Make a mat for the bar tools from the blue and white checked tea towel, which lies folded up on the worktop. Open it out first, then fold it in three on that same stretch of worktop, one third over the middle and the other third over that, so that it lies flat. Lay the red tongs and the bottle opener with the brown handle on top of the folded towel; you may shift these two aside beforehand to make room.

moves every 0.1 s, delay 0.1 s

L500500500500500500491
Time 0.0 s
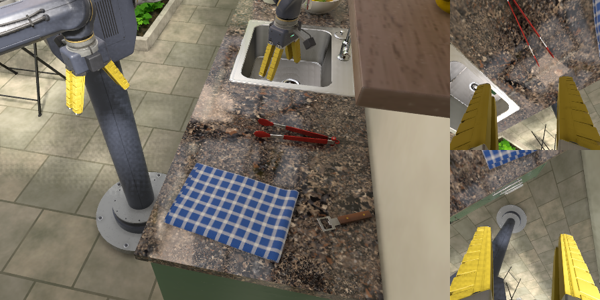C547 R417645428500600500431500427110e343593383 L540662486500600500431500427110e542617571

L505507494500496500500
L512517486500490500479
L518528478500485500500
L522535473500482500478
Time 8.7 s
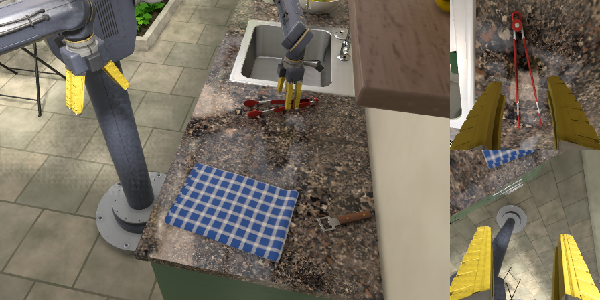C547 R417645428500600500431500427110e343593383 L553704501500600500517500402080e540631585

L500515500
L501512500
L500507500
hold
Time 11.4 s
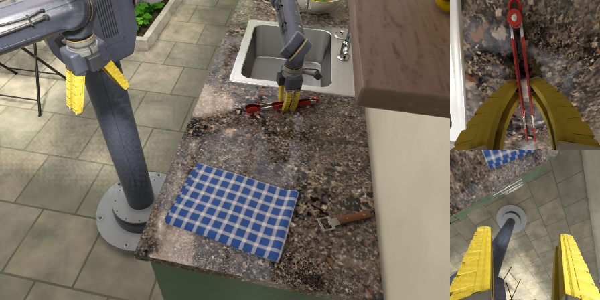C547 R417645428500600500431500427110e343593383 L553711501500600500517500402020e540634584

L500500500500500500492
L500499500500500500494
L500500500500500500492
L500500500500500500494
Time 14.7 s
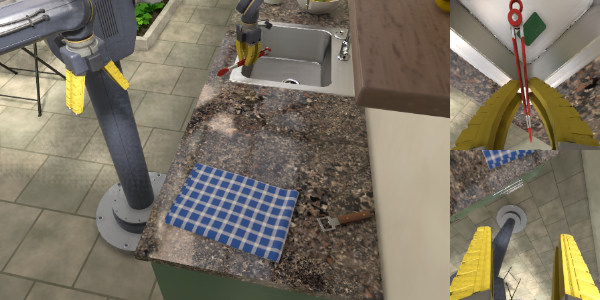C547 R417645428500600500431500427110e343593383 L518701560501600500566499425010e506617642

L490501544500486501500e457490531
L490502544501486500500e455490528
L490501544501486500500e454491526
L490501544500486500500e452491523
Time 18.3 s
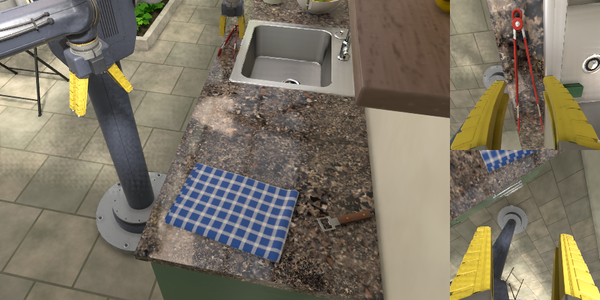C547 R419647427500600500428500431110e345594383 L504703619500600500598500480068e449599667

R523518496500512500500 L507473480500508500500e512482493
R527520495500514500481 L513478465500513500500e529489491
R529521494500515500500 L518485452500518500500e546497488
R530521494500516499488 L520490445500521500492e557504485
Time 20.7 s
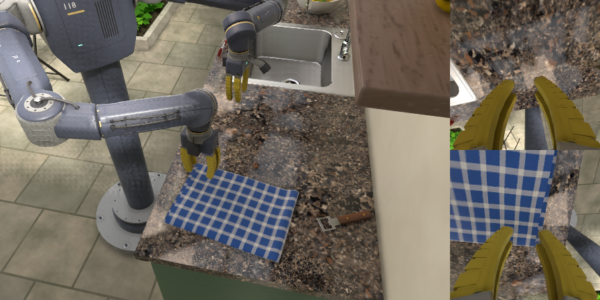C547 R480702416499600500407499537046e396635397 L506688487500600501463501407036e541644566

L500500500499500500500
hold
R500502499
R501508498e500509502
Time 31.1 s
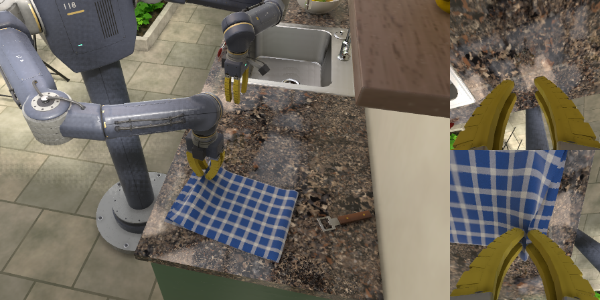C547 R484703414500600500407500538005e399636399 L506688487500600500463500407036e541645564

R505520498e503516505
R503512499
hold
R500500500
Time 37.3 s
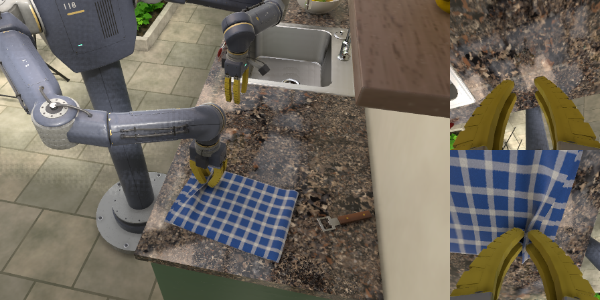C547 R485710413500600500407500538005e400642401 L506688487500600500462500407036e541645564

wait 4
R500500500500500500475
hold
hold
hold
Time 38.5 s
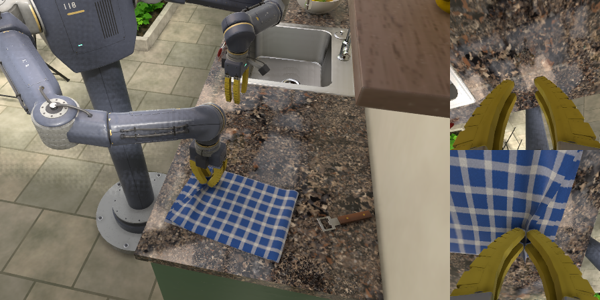C547 R485710413500600500407500538001e400642401 L506688487500600500462500407036e541645564

hold
hold
hold
hold
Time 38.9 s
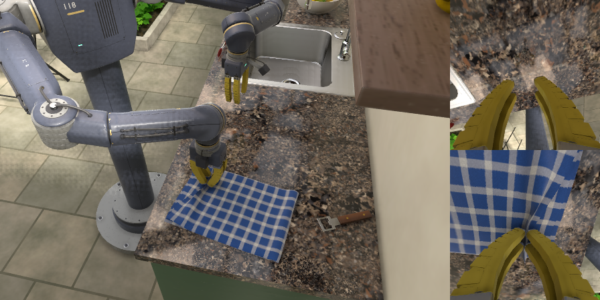C547 R485710413500600500407500538001e400642401 L506688487500600500462500407036e541645564

R503489498
R506478495
R509469493
R511467492500500499500 L500500499
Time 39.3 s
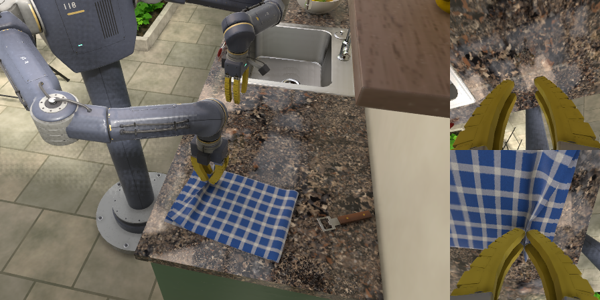C547 R487704412500600500407500538001e401638401 L506688487500600500463500407036e541645564

R514465488499501498500 L499501497
R515466484498502498500 L498501496
R518467478498503497500 L498501495
R522467473497505495500 L497502494
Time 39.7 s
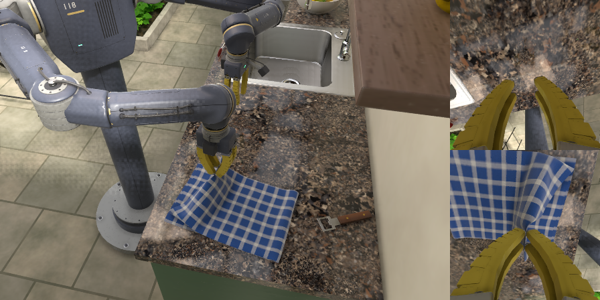C547 R493689406502600498408503540001e405628403 L506688485500600500463500407036e541645563

R523468469496506494500 L497502493
R523470468496505493500e513488511 L497502491
R524471468496506492500 L495503487
R523473467495507492500 L492505482
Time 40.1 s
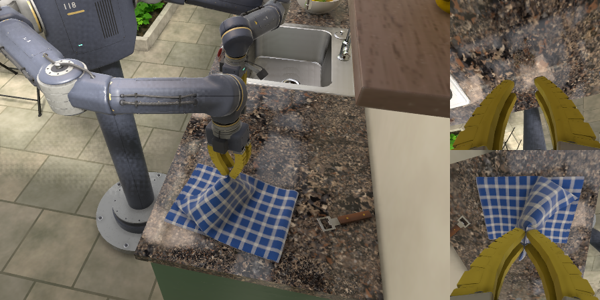C547 R503676393511599494412512546001e410621407 L505689482500600500462500407036e541646559

R520477470495507492500 L489508472
R516483475495507491500 L485511463
R512490479496506491500 L482512457e490514454
R509493484496505492500 L482512456e487516454
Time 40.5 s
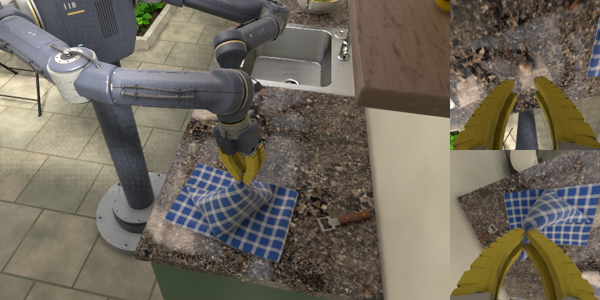C547 R511667381521597487420525554001e416616413 L499693469500600501463501407036e539649546

R507496487497505493500 L482512456e485515455
R505497489498505494500 L482512456
R504498490498504495500 L482511457
R504498492498503495500 L483510459
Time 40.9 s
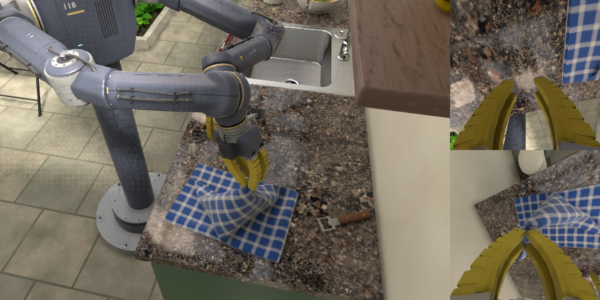C547 R514665376529594482426534558001e414617411 L492698449500600501462501407036e533654526

R503499494498502496500 L485510462e480512466
R502499496499502498500 L486509464e479513469
R501499499500501499500 L486508465e479510470
L486507466e480507471
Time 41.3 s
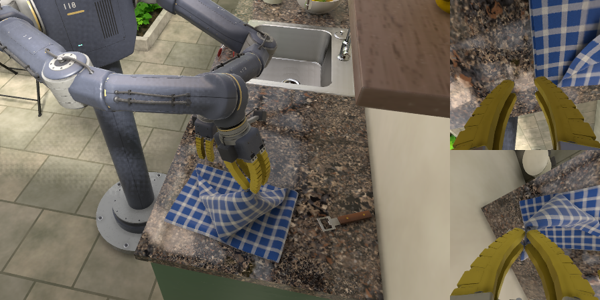C547 R515664374532592479430538560001e413618410 L485702433500600501463501407036e524658510

L487507469e481507475
L490505475e484506480
L495503486
hold
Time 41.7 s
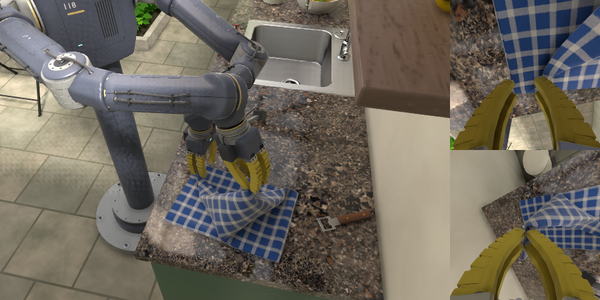C547 R515664373533592479430539560001e413618410 L480705421500600501462501407036e516661498

hold
hold
hold
hold
hold
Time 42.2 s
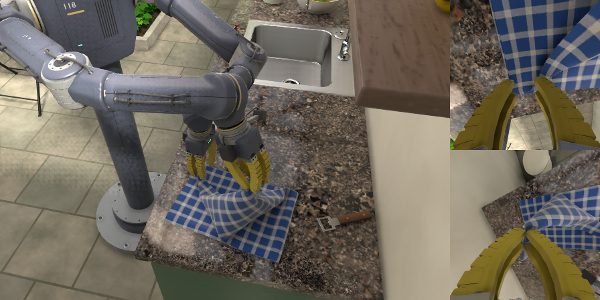C547 R515664373533592479430539560001e413618410 L480705421500600500462500407036e515661498

hold
hold
hold
hold
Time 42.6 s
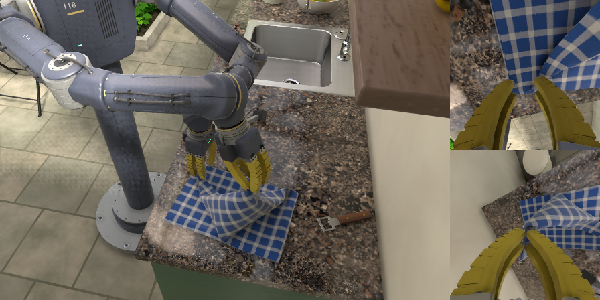C547 R515664374533592479430539560001e413618410 L480705421500600500463500407036e515661498

hold
hold
hold
hold
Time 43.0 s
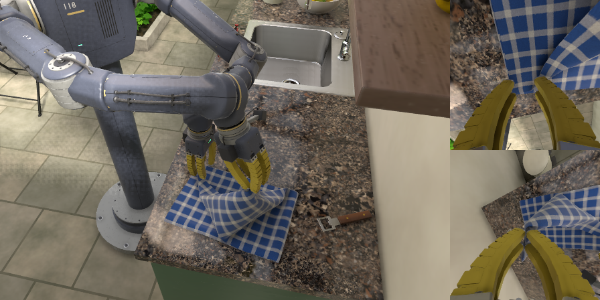C547 R515664373533592479430539560001e413618410 L480705421500600500463500407036e515661498

hold
hold
hold
hold
hold
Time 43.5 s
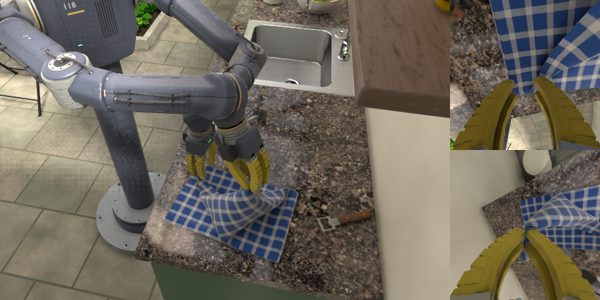C547 R515664374533592479430539560001e413618410 L480705421500600500463500407036e515661498

hold
hold
hold
hold
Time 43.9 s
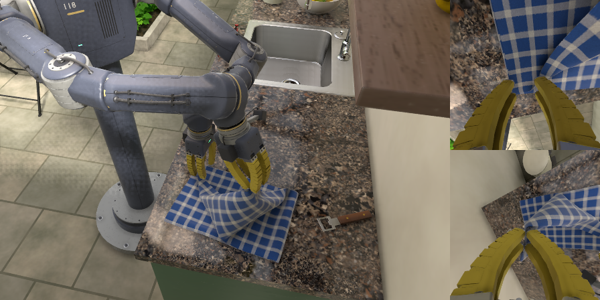C547 R515664374533592479430539560001e413618410 L480705421500600500463500407036e515661498

hold
hold
hold
hold
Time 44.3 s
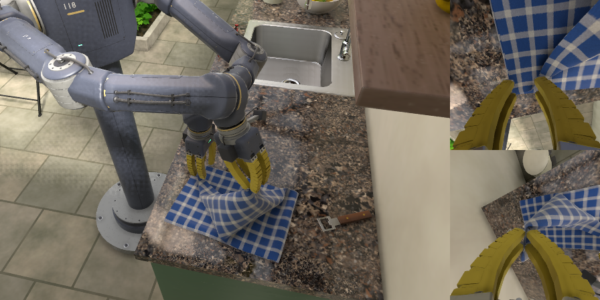C547 R515664373533592479430539560001e413618410 L480705421500600500463500407036e515661498

hold
hold
hold
hold
hold
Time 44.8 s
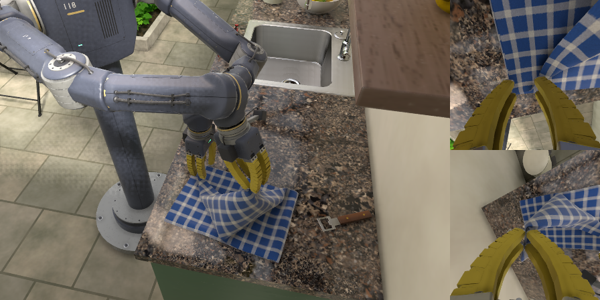C547 R515664373533592479430539560001e413618410 L480705421500600500462500407036e515661498

hold
hold
hold
hold
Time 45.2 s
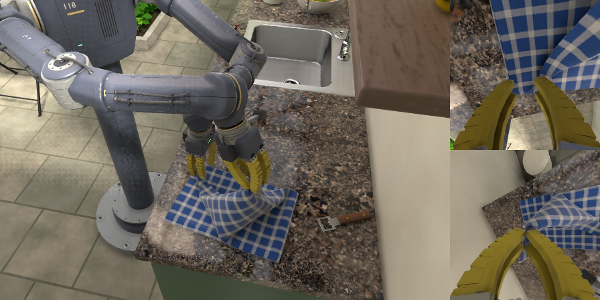C547 R515664374533592479430539560001e413618410 L480705421500600500462500407036e515661498

L504505497
L508510494
L507512494
L505511496
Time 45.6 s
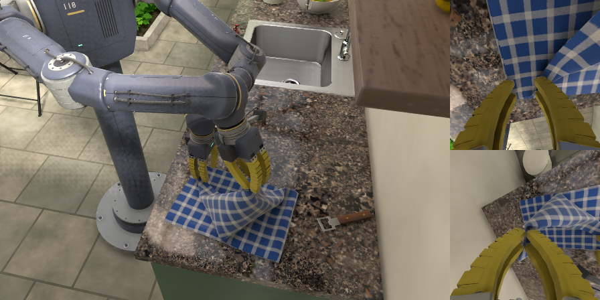C547 R515664373533592479430539560001e413618410 L482708419500600500463500407036e515663498

R500500500 L503508498
L501506500
hold
L500502500
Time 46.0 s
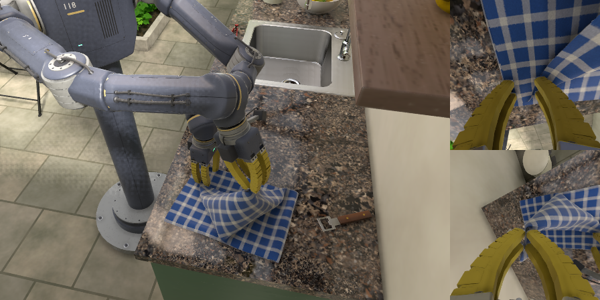C547 R515664373533592479430539560001e413618410 L483711418500600500462500407036e514665498

L500502500
hold
hold
hold
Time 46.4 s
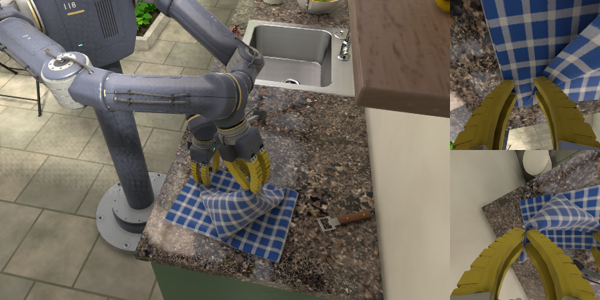C547 R515664373533592479430539560001e413618410 L483711418500600500462500407036e514665498

L500502500500500500490
L500502500500500500490
L500501501500500500490
L500501501500500500490
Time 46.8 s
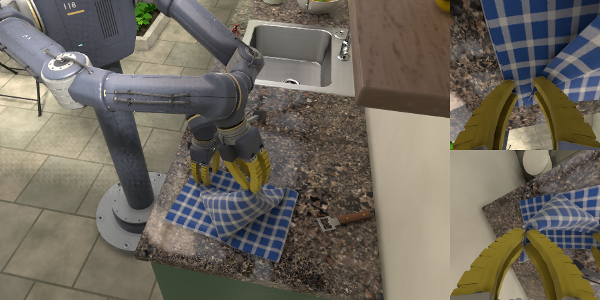C547 R515664373533592479430539560001e413618410 L483711418500600500462500407029e513665498

L500501500500500500490
L500501500500500500490
L500501500500500500490
L500501500500500500490
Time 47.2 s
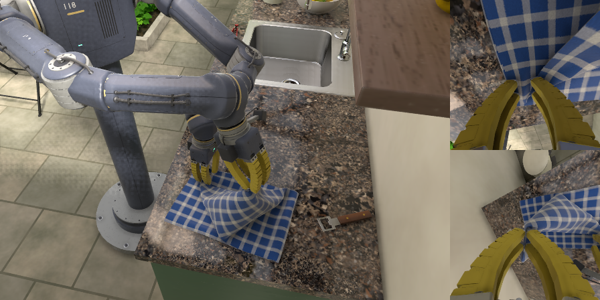C547 R515664373533592479430539560001e413618410 L483711418500600500462500407019e514665498

L500501500500500500490
L500501500500500500490
L500500500500500500490
hold
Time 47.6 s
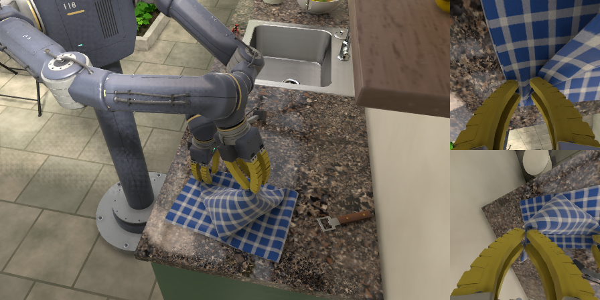C547 R515664373533592479430539560001e413618410 L483711418500600500462500407018e514665498

L500501500500500500493
L500501500500500500495
L500500500500500500495
L500500500500500500495
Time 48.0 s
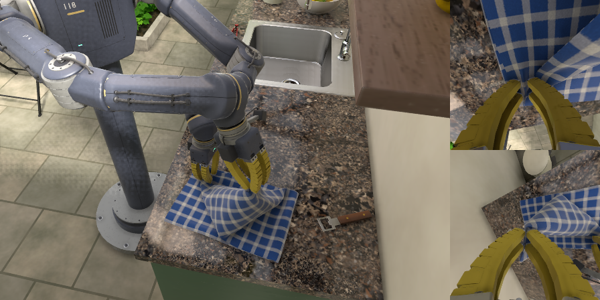C547 R515664373533592479430539560001e413618410 L483711418500600500462500407007e514665498

hold
hold
hold
hold
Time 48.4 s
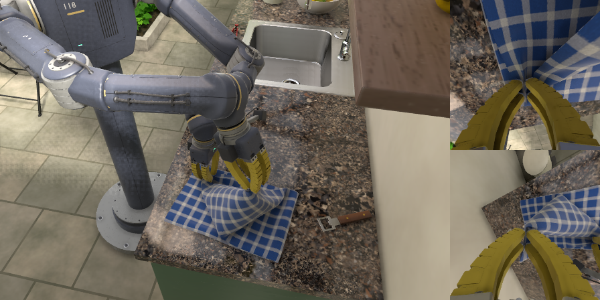C547 R515664373533592479430539560001e413618410 L483711418500600500462500407003e514665498

hold
hold
hold
hold
hold
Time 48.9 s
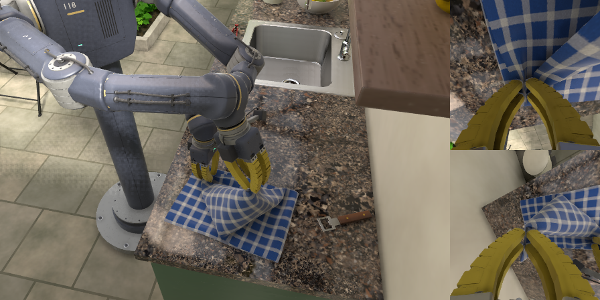C547 R515664373533592479430539560001e413618410 L483711418500600500462500407003e514665498

hold
hold
hold
hold
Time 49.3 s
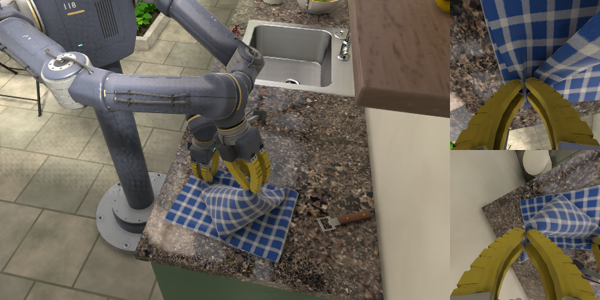C547 R515664373533592479430539560001e413618410 L483711418500600500462500407003e514665498

hold
hold
hold
hold
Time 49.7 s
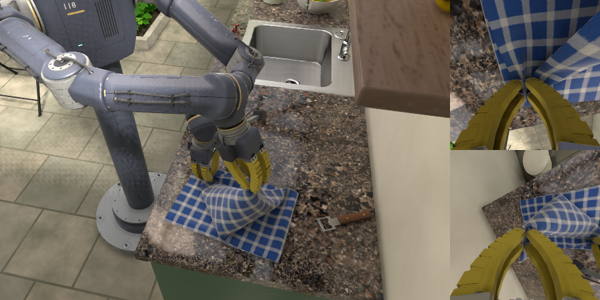C547 R515664373533592479430539560001e413618410 L483711418500600500462500407003e514665498

hold
hold
hold
hold
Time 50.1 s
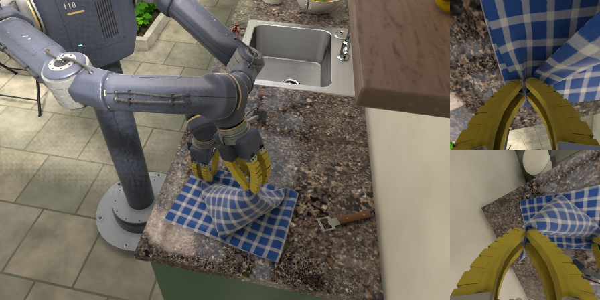C547 R515664373533592479430539560001e413618410 L483711418500600500462500407003e514665498

hold
hold
hold
hold
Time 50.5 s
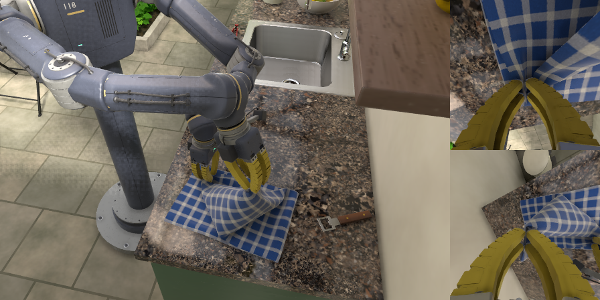C547 R515664373533592479430539560001e413618410 L483711418500600500462500407003e514665498

hold
hold
hold
hold
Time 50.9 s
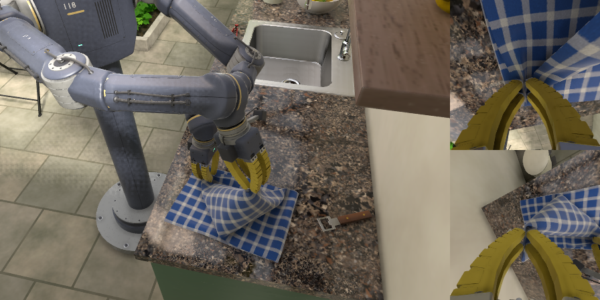C547 R515664373533592479430539560001e413618410 L483711418500600500462500407003e514665498

hold
hold
hold
hold
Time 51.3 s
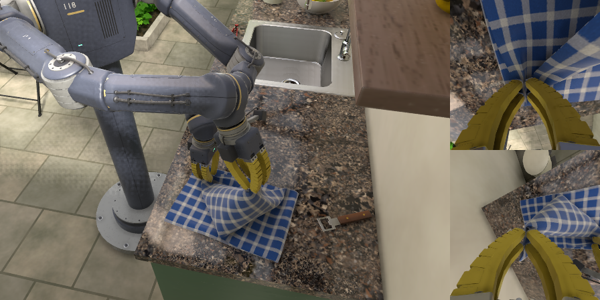C547 R515664373533592479430539560001e413618410 L483711418500600500462500407003e514665498

hold
hold
hold
hold
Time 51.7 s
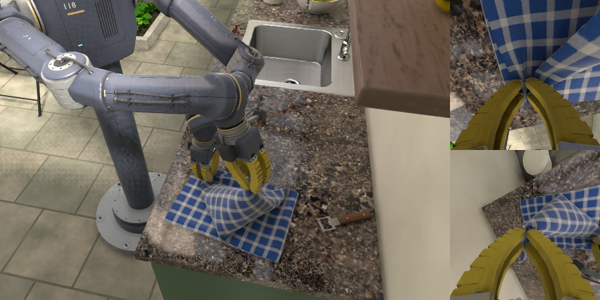C547 R515664373533592479430539560001e413618410 L483711418500600500462500407003e514665498

hold
hold
hold
hold
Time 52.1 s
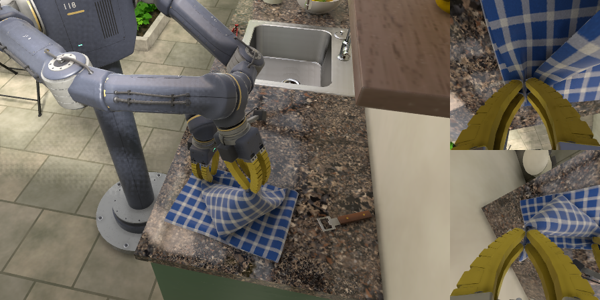C547 R515664373533592479430539560001e413618410 L483711418500600500462500407003e514665498

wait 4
R495509499500499502500 L502499504500501500500
R489518497501498504500 L505499508500503500500
R485525496502498505500 L507499511500504500500
R483527496503498505500 L507499513500504501500e507504512
